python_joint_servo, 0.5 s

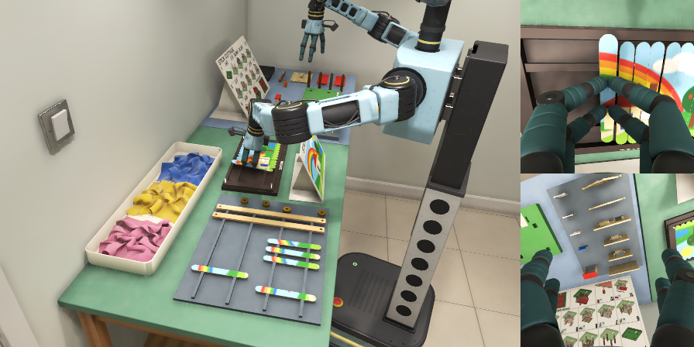R joints 90 48 -65 91 -89 115 134, 495 -253 321, 0 0 -100, 0 100 0, 112, tips 19 -66 131, 19 66 131, -19 66 131, -19 -66 131. L joints 80 48 -101 97 -106 64 -16, 516 200 50, 18 -5 -98, 33 -94 11, 1, tips 19 9 129, 19 -8 129, -19 -8 129, -19 9 130. Torso joints 713. Base. Camera -69 1231 798, 39 -74 -56, -88 -48 2
right.servo_j([1.573, 0.835, -1.137, 1.593, -1.559, 2.006, 2.331])
right.gripper.move(0.112)
right.move_thumb(0.019, -0.066, 0.131)
right.move_index(0.019, 0.066, 0.131)
right.move_middle(-0.019, 0.066, 0.131)
right.move_ring(-0.019, -0.066, 0.131)
left.servo_j([1.401, 0.829, -1.762, 1.693, -1.854, 1.125, -0.279])
left.gripper.move(0.001)
left.move_thumb(0.019, 0.009, 0.129)
left.move_index(0.019, -0.008, 0.129)
left.move_middle(-0.019, -0.008, 0.129)
left.move_ring(-0.019, 0.009, 0.130)
torso.move(0.713)
base.move(0.000, 0.000, 0.000)

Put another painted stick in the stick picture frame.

left.servo_j([1.372, 0.872, -1.741, 1.695, -1.792, 1.066, -0.345])
left.gripper.move(0.000)
left.move_thumb(0.019, -0.004, 0.123)
left.move_index(0.019, 0.012, 0.117)
left.move_middle(-0.019, 0.012, 0.117)
left.move_ring(-0.019, -0.012, 0.118)
